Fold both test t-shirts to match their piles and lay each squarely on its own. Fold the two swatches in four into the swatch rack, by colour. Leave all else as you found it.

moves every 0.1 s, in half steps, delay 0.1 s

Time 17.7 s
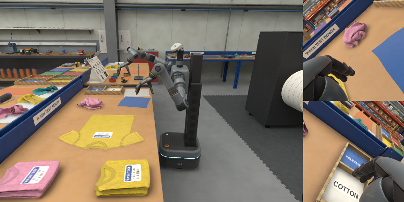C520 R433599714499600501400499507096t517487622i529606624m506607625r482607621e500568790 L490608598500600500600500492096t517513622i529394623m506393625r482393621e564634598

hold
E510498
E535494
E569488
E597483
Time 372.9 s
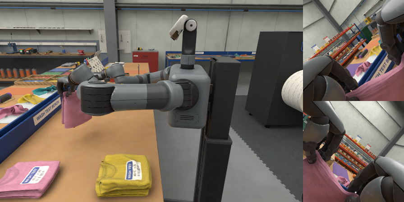C520 R407575503447585508416447511000t519542622i525559625m506558625r487552621e498578574 L392575479465591522577541452002t515458621i525440625m506439625r487447621e465544377

B500500571
L500500500 B500500566
B500500557
Lr500501500 B500500546
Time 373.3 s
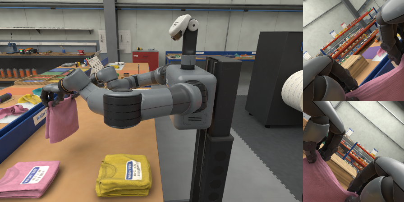C520 R402575471447585497416447493000t520542622i525559625m506558625r487552621e476578559 L393575444461591514586541469002t515458621i525440625m506439625r487447621e485544360

L501498504 B500500534
R501500504 B500500520
L499500504
R500498506 L498500506
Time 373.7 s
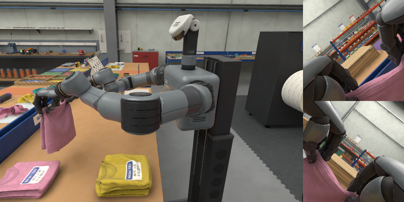C520 R403575457447585492417447485000t520542622i525559625m506558625r487552621e466578550 L395575429460591511588541477002t514458621i525440625m506439625r487447621e497544353

hold
R499500502
L501500498500502500500
hold
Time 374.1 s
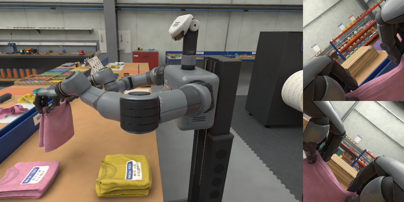C520 R402575458447585492417447486000t520542622i525559625m506558625r487552621e466578550 L395575431460591511588541476002t514458621i525440625m506439625r487447621e497544353

hold
hold
hold
hold
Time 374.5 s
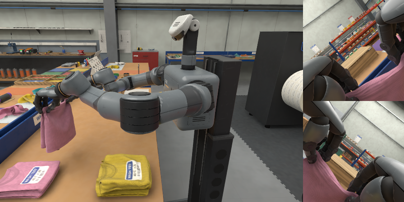C520 R402575458447585492417447486000t520542622i525559625m506558625r487552621e466578550 L395575431460591511588541476002t515458621i525440625m506439625r487447621e497544353

hold
hold
hold
hold
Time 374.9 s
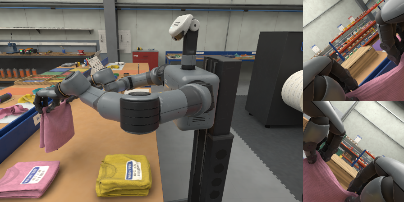C520 R402575458447585492417447486000t520542622i525559625m506558625r487552621e466578550 L395575430460591511588541476002t514458621i525440625m506439625r487447621e497544353

hold
hold
hold
hold
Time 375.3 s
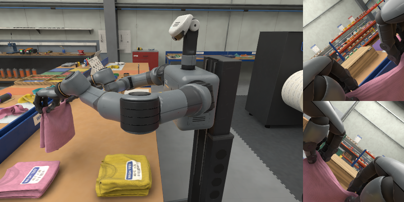C520 R402575458447585492417447486000t520542622i525559625m506558625r487552621e466578550 L395575430460591511588541476002t514458621i525440625m506439625r487447621e497544353

hold
hold
R491500496499498502500 L493500494499498502500
R480500491499496504500 L487500488501496504500
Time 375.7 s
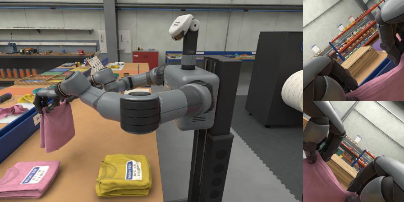C520 R402575458447584492417446486000t520542622i525559625m506558625r487552621e466578550 L395575430460591511588541476002t514458621i525440625m506439625r487447621e497544353

R469500484499494504500 L476500481502494509500
R460500479498492506500 L467502475501492511500
R454500478498492508500 L465502474501492511500
R454500478498492508500 L465502476501492511500
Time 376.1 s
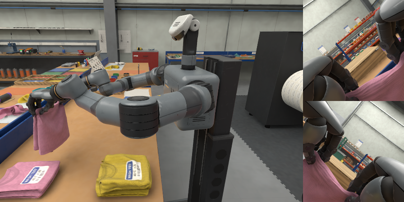C520 R395575454444582489420443482000t520542622i525559625m506558625r487552621e465578548 L389576426454588510586547481001t514458621i525440625m506439625r487447621e496547353

R456500478496492507500 L467502477501492513500
R455502476496490509500e491498485 L468500473501490513500
R455502476497490510500 L468502473501490511500
R455500476498492508500 L468502473503492511500
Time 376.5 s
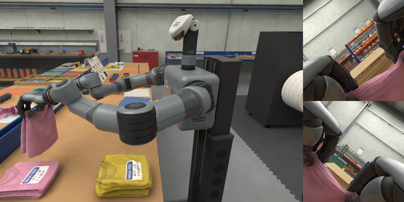C520 R384576449441579484424439478000t520542622i525559625m506558625r487552621e463579544 L381576420447584507583554486001t514458621i525440625m506439625r487447621e495552354

R455500476498492508500 L466502473503492513500e492518506
R457502474498492508500 L464500472501492513500e494518509
R457502476496492507500 L464498472501492511500
R455500476496490507500 L464500472501490511500
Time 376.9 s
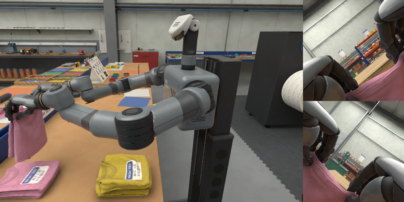C520 R375576443438576479429434475000t520542621i525559625m506558625r487552621e461579539 L373576414439579505579561492001t514458621i525440625m506439625r487447621e493556356

R457500474498490508500 L464500472501492513500
R458500472497492510500 L464500470501492513500
R460500473496494509500 L466500471501492511500
R460502473496494509500 L468502473502494509500
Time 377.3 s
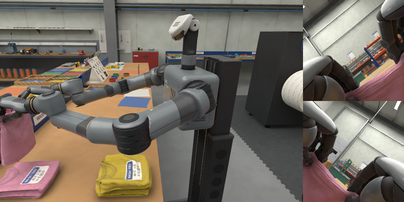C520 R365576437435572474434430472000t520542621i525559625m506558625r487552621e459579532 L365576408433574501574567498001t514458621i525440625m506439625r487447621e491562359

R460502473496496509500e492502461 L466500473500496508500
R458502472496496507500 L464500472499496510500
R458502472496494507500 L464504472499496510500e486518523
R458504472496494509500 L464504472500494508500t507475488
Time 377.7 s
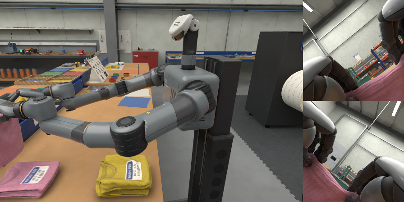C520 R356576431433567470439426471000t520542621i525559625m506558625r487552621e457580524 L357576402428570499570572500001t514457621i525440625m506439626r487447621e489566363

R458504470496496509500 L464502470500494508500
R459504469496496509500 L465506468499496510500
R461500469494496509500 L465504466499496510500
R462496472494496509500 L467506467500496508500
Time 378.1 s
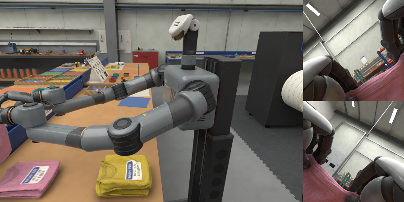C520 R345577423429561465446421472000t520542621i525559625m506558625r487552621e457581506 L348577394424564496564577502001t514457621i525440625m506438626r487447621e484571371

R467482483495498511500 L474504475500496508500
R478500488498498506500 L482504483500496506500
R494524490501498498500 L490502491
R502520494
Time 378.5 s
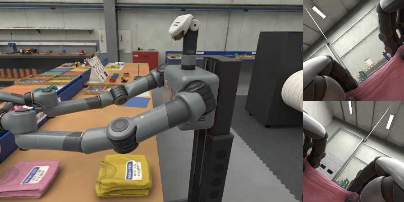C520 R340577419428558463449419472000t520542621i525559625m506558625r487552621e459580493 L343579390421562494561579504001t514457621i525440625m506438626r487447621e482574378

hold
L502496501
hold
hold
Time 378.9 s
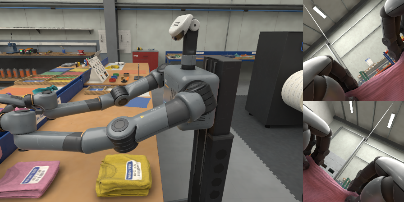C520 R341578419428558462449419472000t520542621i525559625m506558625r487552621e460581490 L343578390421561494561579504001t514457621i525440625m506438626r487447621e482574379

hold
hold
hold
hold
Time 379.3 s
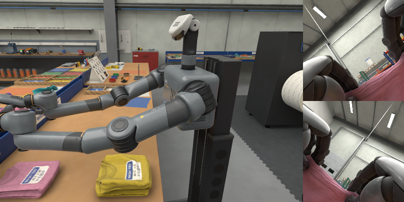C520 R340578419428558462449419472000t520542621i525559625m506558625r487552621e461581490 L343578390421561494561579504001t514457621i525440625m506438626r487447621e482574379

hold
hold
hold
hold
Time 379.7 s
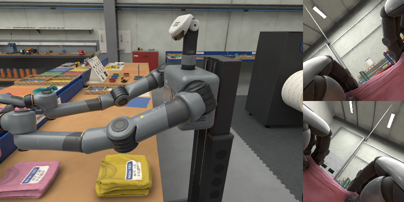C520 R340578419428558462449419472000t520542621i525559625m506558625r487552621e461581490 L343578390421561494561579504001t514457621i525440625m506438626r487447621e482574379

hold
hold
hold
hold
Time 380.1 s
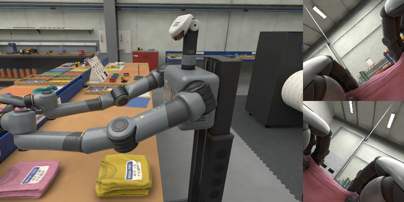C520 R340578419428558462449419472000t520542621i525559625m506558625r487552621e461581490 L343578390421561494561579504001t514457621i525440625m506438626r487447621e482574379

hold
hold
hold
hold
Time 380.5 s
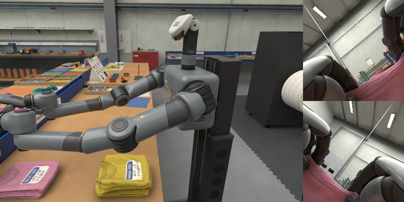C520 R340578419428558462449419472000t520542621i525559625m506558625r487552621e461581490 L343578390421561494561579504001t514457621i525440625m506438626r487447621e482574379

hold
R502508501 L504508501
R506518502501500498500 L506520502501500498500
R510528501 L510530503
R512532501502500499500e502520517 L512534501501500498500
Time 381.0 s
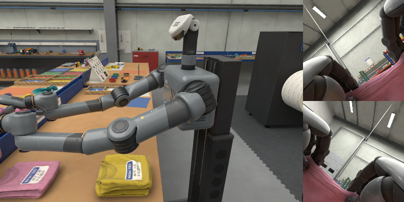C520 R341580419428559462448419472000t520542621i525559625m506558625r487552621e461582490 L344580390422562494562579504001t514457621i525440625m506438626r487447621e482575378

R516534500e501520527 L516534500501500498500e513512481
R518532503501500498500e500520533 L520532501501500496500e515510475
R522528504501500496500e499518537 L524528502499500496500
R524526502503498495500 L524526502500500494500
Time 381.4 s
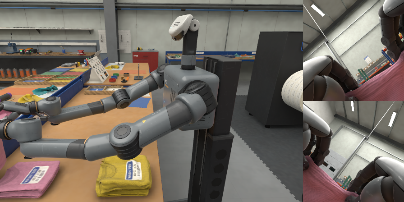C520 R344587419429560463447420472000t520542621i525559625m506558625r487552621e462587495 L347588391423563494563577504001t514457621i525440625m506438626r487447621e485578375

R527526501504498493500 L527522501502500494500
R531524502504500491500 L531522502502500492500
R532522502504500491500 L532522502501500490500
R534522503504500491500r500499500 L532520502501500490500
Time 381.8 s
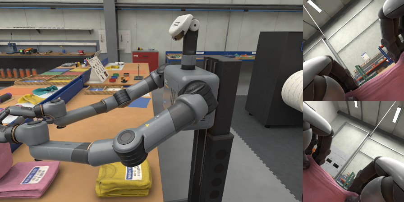C520 R350593420432564464443423469000t520542621i525559625m506558625r487552621e461589504 L353593391426567495567574505001t514457621i525440625m506438626r487447621e489580369

R532522502506500491500t502526487 L533522500501500490500
R531522502506500491500 L531524500501500490500
R531522502504500491500m500489495 L531522502501500490500
R531522502505500489500 L532522502501500488500e515482473
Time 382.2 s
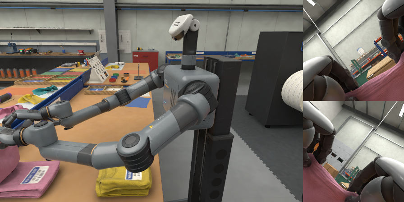C520 R357598420437570467439428467000t520542622i525559625m506558625r487551621e461590511 L360598391431572495572569505001t514457621i525440625m506438626r487447621e493579363

R530520504507500489500 L532520504501500488500
R533522500507500489500 L531518502501500488500
R531524502506500491500 L529522501501500488500
R531524500504500491500 L527524501501500488500
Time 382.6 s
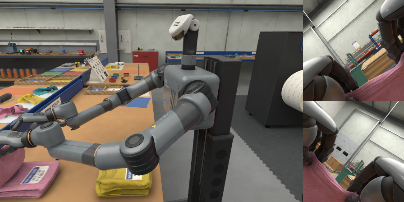C520 R364603421442576470433435464000t520542622i525559625m506557625r487551621e461590516 L367603392438578496578562505001t514457621i525440625m506438626r487447621e496576357

R529524501505500489500 L526524503501500488500
R529524501507500489500 L528522503501500490500
R527524501507500489500 L531524502499500487500
R527524501505500489500e497494512 L529526501501500488500
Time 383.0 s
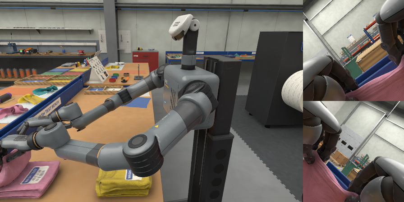C520 R371609421448581473429441461000t520542622i525559625m506557625r487551621e462591519 L373609392444583496583556506001t514458621i525441625m506438626r487447621e499575354

R527524501505500487500e497494512 L527526501501500488500
R526524503507500487500t502527486e499496510 L528528503502500486500
R529524501507498487500 L526524503500500485500
R526524503507500489500 L526522503500500485500
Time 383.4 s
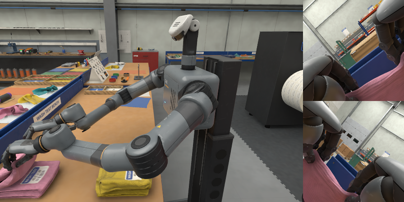C520 R377615421455586477424450459000t520542622i525559625m506557625r487551621e462591521 L380615393453588497588547506001t514458621i525441625m506439626r487447621e501574352

R524526502507500489500 L526524503502500486500
R524528502507500487500 L524528502502500486500e504486493
R522528502507500487500 L524528502502500486500
R520528503505500487500 L525528500501500488500
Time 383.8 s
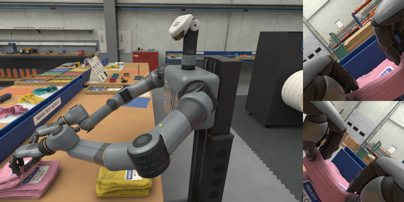C520 R383621422463591481420458457000t520542622i525559625m506557625r487551621e462591522 L386621393462592497592538507002t514458621i525441625m506439626r487447621e502572350

R522528502505500487500 L523528500500500485500
R523528500508500486500 L523530498500500484500
R523530500510500486500 L520530501502500484500
R520530503508500486500 L518530503502500484500
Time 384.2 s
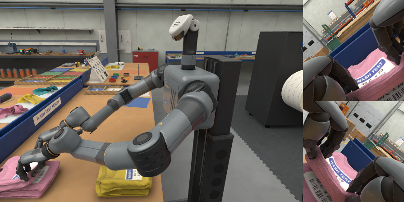C520 R388627422472595486416469455000t520542622i525559625m506557625r487551621e462592522 L391627393472596498596528507002t514458621i525441625m506439625r487447621e503570350

R518526503505500487500 L516524502502500486500
R512518501504500491500 L512516501501500490500
R506508500 L506508500
L502504499
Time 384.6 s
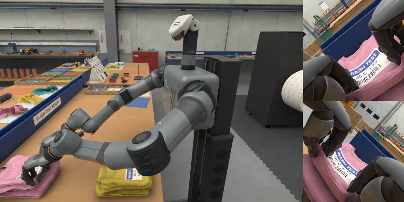C520 R391633422481598490414478454000t520542622i525559625m506557625r487551621e462592521 L394632394481598499598519507002t514458621i525441625m506439625r487447621e502570350

hold
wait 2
R502502501 L502502501
R506504502 L504504501
R508506502 L506504500
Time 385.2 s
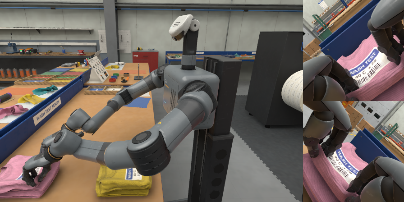C520 R392633422481598490414478454000t520542622i525559625m506557625r487551621e462592520 L395633394482598499598518507002t514458621i525441625m506439625r487447621e502570350

R510508503e500498506 L508506500
R510510501 L510508503
R510510501 L512508503
R510510501 L510508501
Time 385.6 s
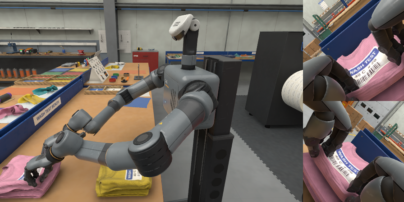C520 R394634423480598490414478454000t520542622i525559625m506557625r487551621e462592521 L396633394482598499598518507002t514458621i525441625m506439625r487447621e503570349

R508510502 L506508500
hold
L500508500
hold
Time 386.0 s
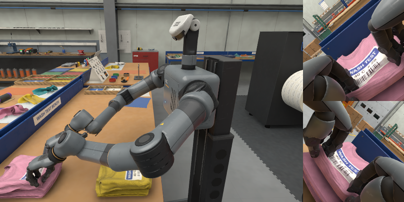C520 R395634423480597490414478454000t520542622i525559625m506557625r487551621e463593522 L398634394481598499598519507002t514458621i525441625m506439625r487447621e504571349

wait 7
L502506501
R501508502t501521490i499483493m500492496r500502500 Lt506477489i499518493m500511495
R503508503t499505498i499493498m500498499r499506500 L504508499t505484493i499513495m500509496r500498500
R505508503t497494501i500499499m500502500r499508500 L506506500t503497499i500505498m500504498r499494500
R507508504t497487502i501506500m500507500r499507499 L508506500t502511502i500495500m500497499r499489500
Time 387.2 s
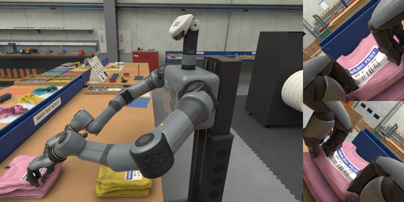C520 R395634423480598490414478454002t519540622i525559625m506558625r487555621e463593522 L398634394481598499598519507002t515459622i525441625m506439625r487446621e504571349

R507506504t497492501i500502499m500502500r500504500 L508506500t502508502i500498500m500500499r499494500
R505504503t498489501i501506500m500507500r499507500 L508504500t502513501i501493500m500495500r499492500
R505502503t500497500i500503500m500504500r500504500 L506502500t501507501i500497500m500498500r500497500
Rt500494500i501508500m500509500r499508500 L504502501t500508500i501492500m500492500r499492500
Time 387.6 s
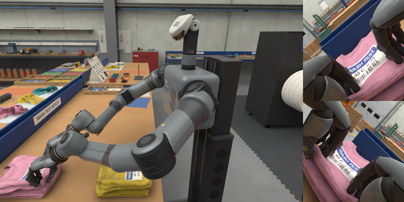C520 R397634424481598490414478454020t516528624i525565625m506565624r486563621e463593523 L400634394482598499598518507020t517471624i525435625m506435625r486436621e505571348

R504502501t501495500i501509499m500509500r499507500 L504502501i501492500m500492500
R502502501i501508499m500508500 Lm500493500
Rm500505500 L500500500i500495500m500495500r500498500
Lm500498500
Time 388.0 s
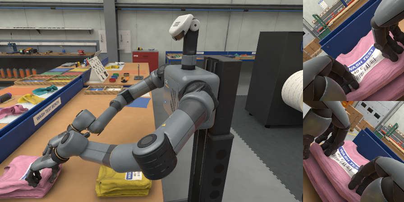C520 R398634424481598490414479454035t517523624i526575624m506575624r485571621e464593524 L401634394482598499598518507033t517477624i526427625m506427624r485430621e506571347

Ri500500501m500501500 Li500499500
Ri500499501m500499501 Lm500501500
Ri500498501m500498501 Li500501500
Ri500497500 L498502501i500502500m500502501
Rm500498500 Li500502500
Ri500498500m500498500 Li500502500m500502500
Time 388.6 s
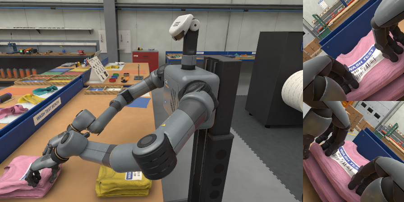C520 R397634424481598490414479454034t517523624i526573625m506573625r485571621e464593524 L400634394482598499598518507033t517477624i526427625m506428625r485429621e506571348

Ri500498500m500498500 Li500502500m500501500
Ri500498500m500498500 Lm500501500
hold
R500498500 L499498502
R502492501 L501490502
R502482501t500499500i500501500m500500499r500501500 L502480501t500501500i500499500m500499500r500499500e499480496
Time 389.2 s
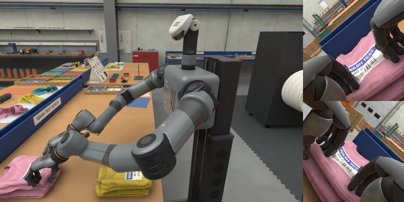C520 R397634424481598490414479454032t517523624i526571625m506571625r485571621e464593524 L400634395482598499598518507031t517477624i526429625m506429625r485429621e506571348

R502470501 L502472501
R502464501t500498500i500502500m500502500r500502500 L502466499t500502500i500498500m500498500r500498500
R502464501 L504464501
R500468500i500501500 L504468501t500502500i500499500
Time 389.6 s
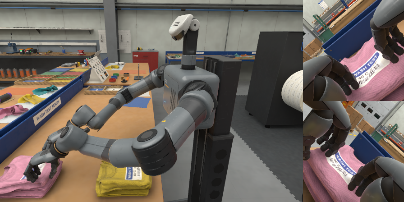C520 R398628424481598490414479454034t517521624i526572625m506572624r485572621e463591525 L401628395482598499598518507034t517478624i526428625m506428625r485428621e506567347

R502476501i500501500m500501500r500501500 L502476499r500499500
R502486501 L501484498
hold
hold
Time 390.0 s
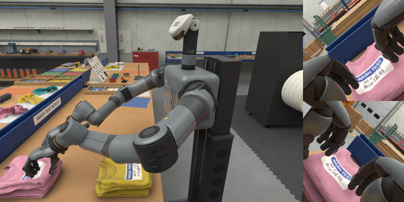C520 R398623424481598490414479454036t517521624i526573625m506573624r485573621e462590525 L401623395482598499598518507036t517480624i526427625m506427625r485427621e507564346

hold
R505492512 L503492495501504498500
R509482527502498499500 L507482487499506498500
R514472543e501482544 L512470476499510498500
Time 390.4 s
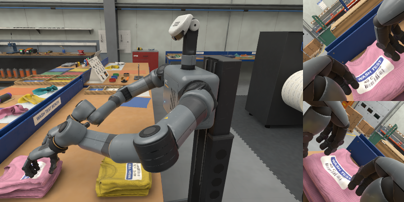C520 R399622426481598490414479453036t517521624i526573625m506573624r485573621e462590526 L401622394483599499598517505036t517480624i526427625m506427625r485427621e507563345

R519466555501498498500 L516464469499512496500
R520464559501498496500 L515460467501514496500
R519464561503496497500 L516460469501514496500
R522462559503496497500 L517458467499514496500
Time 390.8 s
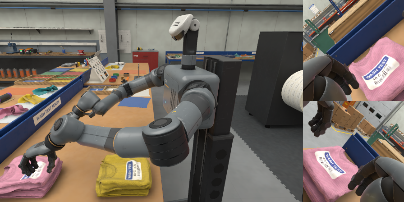C520 R403615437483598491415481452036t517521624i526573625m506573624r485573621e463586537 L405614387485599501599515496036t517480624i526427625m506427625r485427621e512556342

R522462557 L517458467499514496500
R522460557501498496500 L515458465501514496500
R522462557503498497500 L515458465499512496500
R522462557503498497500e519460553 L515458465499512496500
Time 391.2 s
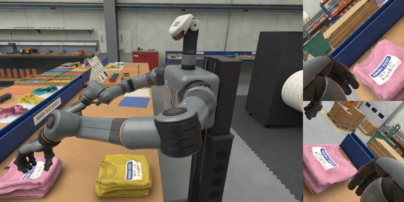C520 R408607450485598492415483450036t517521624i526573625m506573624r485573621e467581549 L408605380488599502598512486036t517480624i526427625m506427625r485426621e518549339

R521462555503498497500e522460551 L515462467499514496500e521466497
R515468545501498496500 L513468474499510496500
R508478533501498496500 L509476482501506498500
R504488517 L505490489501504498500
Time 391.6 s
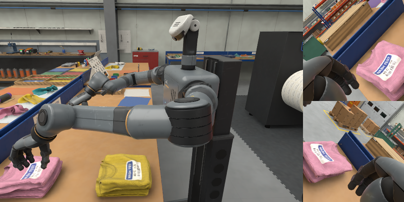C520 R412599461487599493416485448036t517521624i526573625m506573624r485573621e472574560 L411597374491600502597509477036t517480624i526427625m506427625r485426621e523542338

L501496496
hold
hold
R500500500
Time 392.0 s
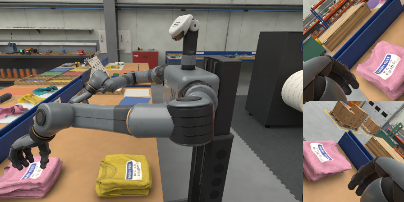C520 R412598462487599493416486448036t517521624i526573625m506573624r485573621e473572562 L412597372491600502597509476036t517480624i526427625m506427625r485426621e524541338

B500500497
B499500491
B499500484
B499500477
R499500504 L499500504 B498500472
